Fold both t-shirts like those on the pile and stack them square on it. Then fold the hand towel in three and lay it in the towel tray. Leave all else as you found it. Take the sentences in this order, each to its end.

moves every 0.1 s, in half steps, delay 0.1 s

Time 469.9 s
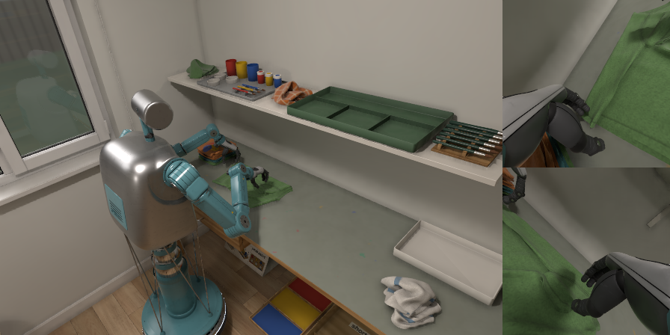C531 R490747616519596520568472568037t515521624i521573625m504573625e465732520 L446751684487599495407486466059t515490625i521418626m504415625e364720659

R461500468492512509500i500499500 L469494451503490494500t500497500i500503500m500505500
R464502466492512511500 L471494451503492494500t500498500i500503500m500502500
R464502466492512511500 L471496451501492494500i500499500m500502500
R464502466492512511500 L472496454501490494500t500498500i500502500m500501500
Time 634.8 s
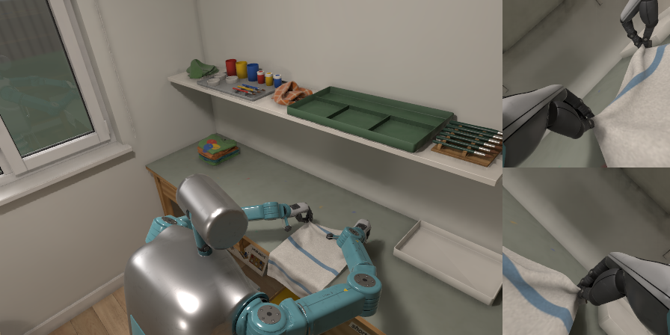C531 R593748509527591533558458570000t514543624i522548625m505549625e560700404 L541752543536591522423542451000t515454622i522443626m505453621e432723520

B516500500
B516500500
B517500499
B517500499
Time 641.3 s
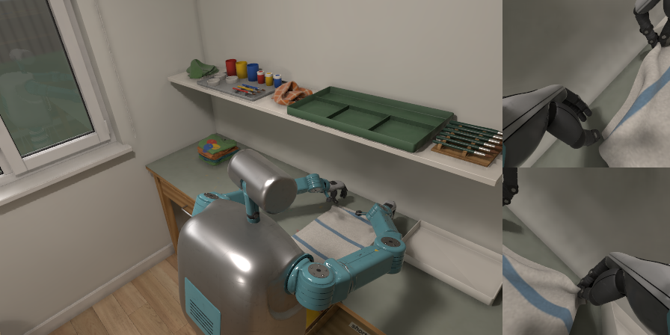C531 R629753540525593529562462569000t514543624i522548625m505549625e589701439 L586752579525595518422531445028t516475624i521431625m504432625e482716546

L512506502506498491500t500498500i500501500
L504510501t501488497i500506498m501504498
L502520498t500499500i501500500m500501500
L500526498t501492498i500505499m500503499
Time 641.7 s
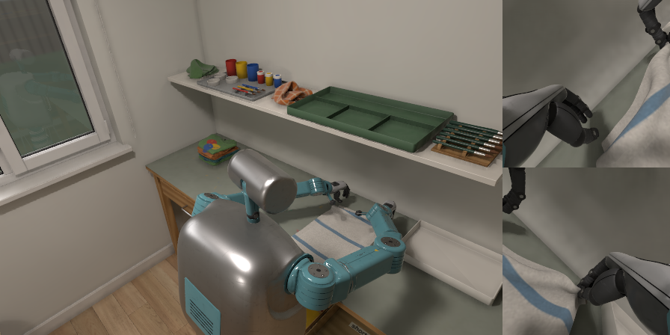C531 R629753540525593529562462569000t514543624i522548625m505549625e589701439 L589753580530593523426538445018t515469624i521436625m504436625e484718544

L500526500t500505501i500498501m500498501e503502496
L500520502t500498500i500501500m500501500e502500498
L500510502t499505502i500498501m500498501
hold
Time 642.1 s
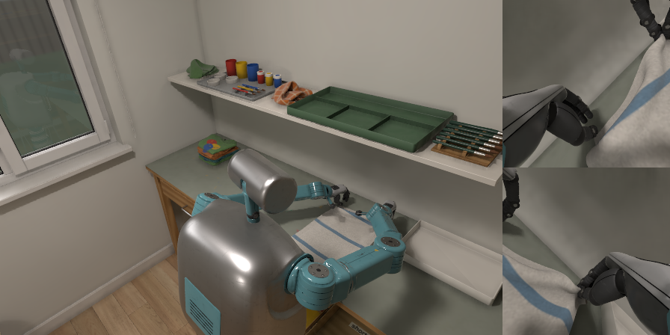C531 R629753540525593529562462569000t514543624i522548625m505549625e589701439 L589758580530592523426538445015t516467623i521437625m504437625e484719543

L500500500
hold
hold
L500504500
L500508500
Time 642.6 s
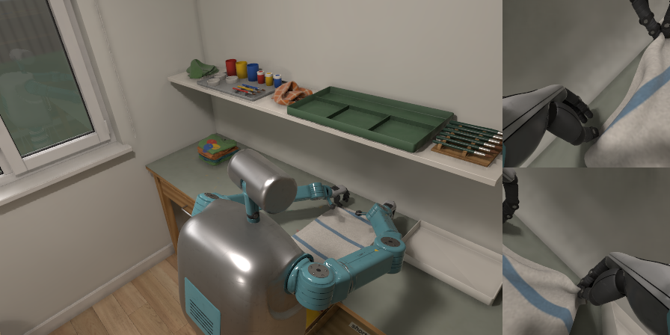C531 R629753540525593529562462569000t514543624i522548625m505549625e589701439 L589759580530592523426538445019t515470625i521436625m504436625e484719543

L502508500
L502506500
hold
L500504500
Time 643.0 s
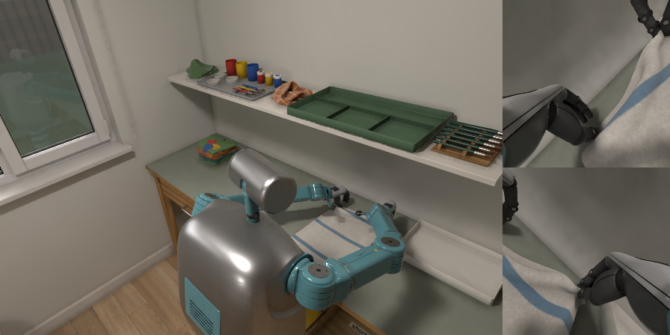C531 R629753540525593529562462569000t514543624i522548625m505549625e589701439 L589760580530592523426538445019t515470625i521436625m504436625e485719542

hold
Lt501501499
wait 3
Lt501501501
L502504500
L502506500
hold
L502506502t502501501
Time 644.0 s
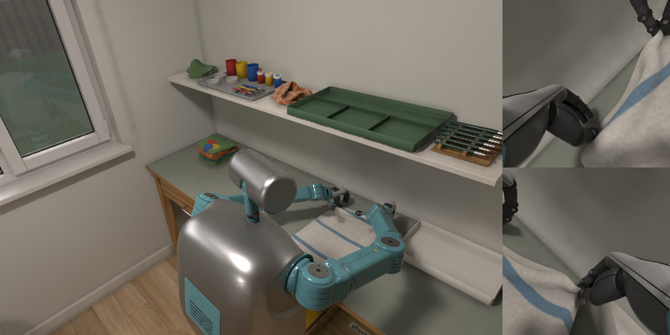C531 R629752540525592529562462569000t514543624i522548625m505549625e589701439 L589760580530592523426538445020t515470624i521436625m504436625e485719542

L505506507
L510506512
L513506517t501501500
L513506519
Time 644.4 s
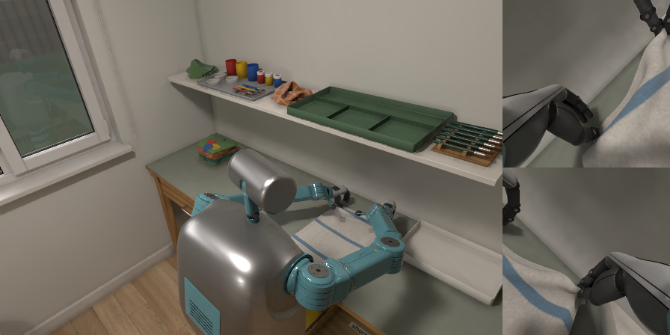C531 R629752540525592529562462569000t514543624i522548625m505549625e589701439 L590760581530593523425538445020t516471625i521436625m504436625e486718542

L513504519
L513504517
L513504517t499500500
L513504517
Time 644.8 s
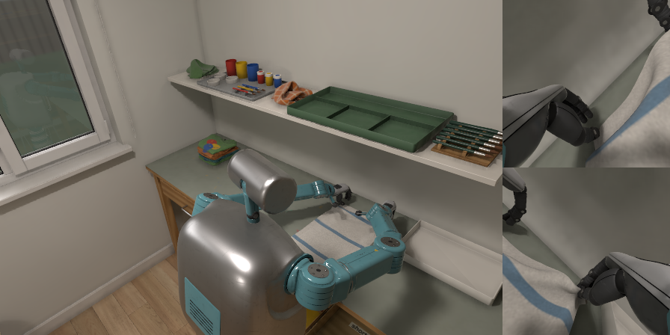C531 R629753540525593529562462569000t514543624i522548625m505549625e589701439 L593760584530593523425538445021t517471624i521436625m504436625e491716540

L513504519
L513504517t498500500
L511504516
L511504516
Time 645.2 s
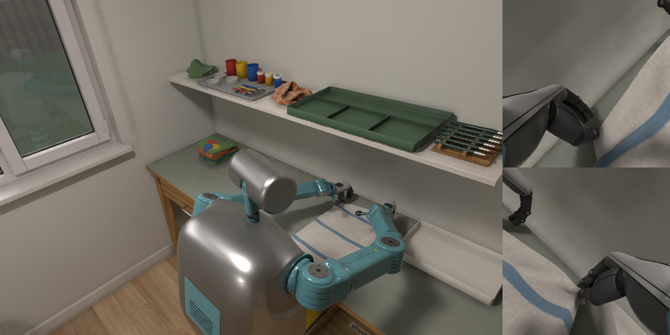C531 R629753540525593529562462569000t514543624i522548625m505549625e589701439 L596760587530593522425538445020t516471624i521436625m504436625e496712537

Lt499499500
hold
hold
hold
Lt498501500
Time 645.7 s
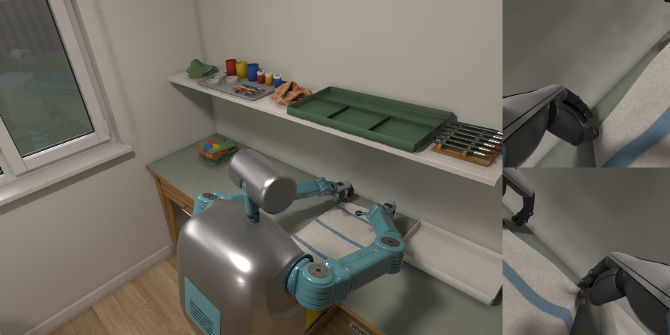C531 R629753540525593529562462569000t514543624i522548625m505549625e589701439 L597760589530593523426538445019t516470624i521436625m504436625e501708533

L500498500i500499500
L500490500497500504500
L500484502497500506500t499502500m500499500
L500478502497500506500
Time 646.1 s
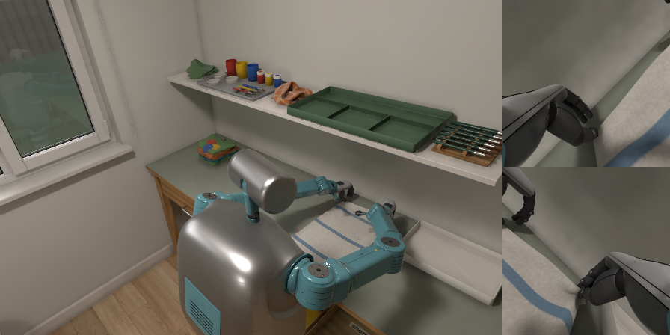C531 R629753540525593529562462569000t514543624i522548625m505549625e589701439 L597759589529593522425536444020t514470624i521435625m504436625e501708534

L498482500495500507500t501502500i500499500m500499500
L498490498492500511500t501501500
L497496493491500513500i500499500m500499500e549450457
L497498493495498507500
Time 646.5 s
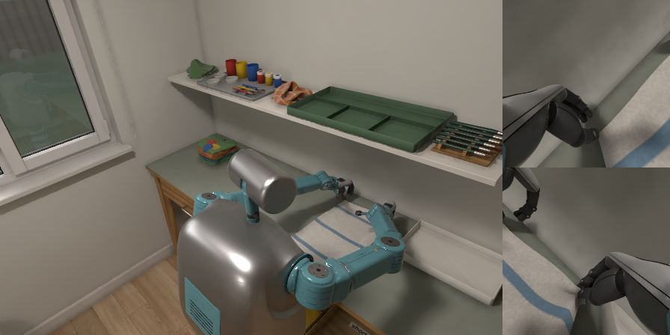C531 R629753540525593529562462569000t514543624i522548625m505549625e589701439 L596756589524595518423530443023t515472624i521434625m504435625e504703533

hold
hold
hold
hold
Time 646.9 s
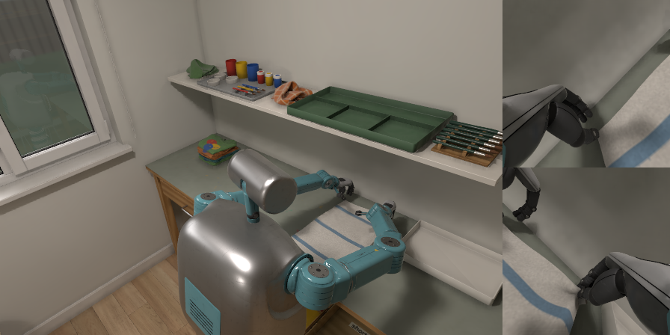C531 R629753540525593529562462569000t514543624i522548625m505549625e589701439 L596756588521596516423526442024t515472624i521434625m504434625e509699528

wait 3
R498500498 L498500498
B502500500
R498500498
R498502500 L500502500 B502500500
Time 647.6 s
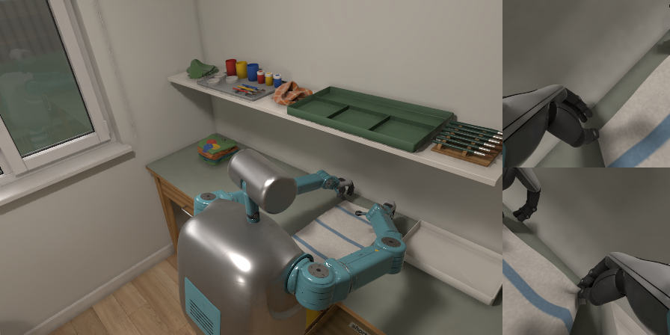C531 R629752540525592529561462569000t514543624i522548625m505549625e590701439 L595756588521596516423526442024t515472624i521434625m504434625e510697526

hold
hold
hold
hold
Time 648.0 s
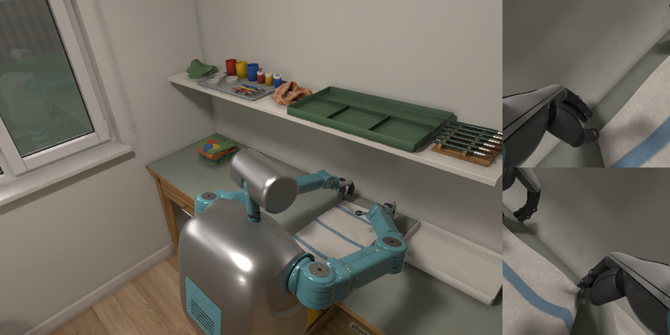C531 R629753540525593529562462569000t514543624i522548625m505549625e590701439 L596756588521596516423526442024t515472624i521434625m504434625e511696526

L500500500
L502500498
L503500496498502500500
L503500494496504501500
L506498491494504501500e481518525
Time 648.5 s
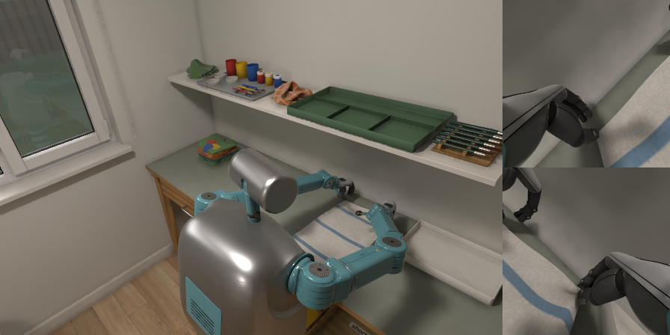C531 R629753540525593529562462569000t514543624i522548625m505549625e590701439 L596756588521597515422526442024t515472624i521434625m504434625e511697527

L504498489493502503500e476522528
L501496486493502503500e471524531
L497492485495504503500e465526534
L489490486e461528535
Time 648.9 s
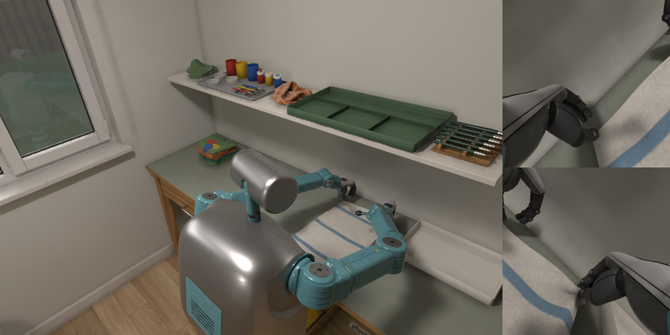C531 R629753540525593529562462569000t514543624i522548625m505549625e590701439 L597755585519598510421522443024t515472624i521434625m504434625e506701532

L482488486498500502500e459528535
L478486486500498502500e459528533
L474486485499498504500e460526529
L474486487502498502500
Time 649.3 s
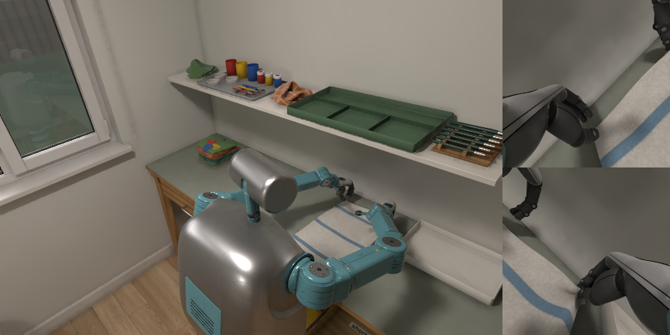C531 R629753540525593529562462569000t514543624i522548625m505549625e590701439 L593752582518598510421520443024t515472624i521434625m504434625e497707539

L474484489502496500500
L476488489502496500500
L481490492
L487494495502498502500
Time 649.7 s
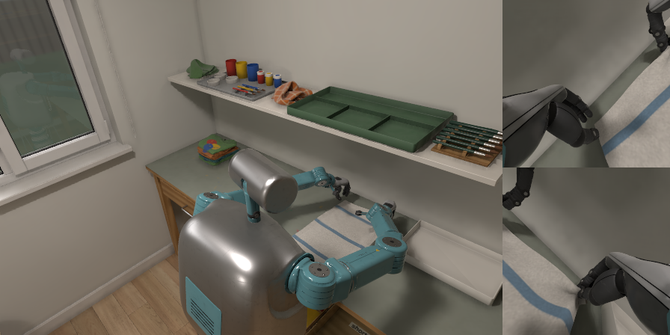C531 R629753540525593529562462569000t514543624i522548625m505549625e590701439 L588749579517598512422521441024t515472624i521434625m504434625e490711544

hold
L498500498500500500500
L500500500
hold
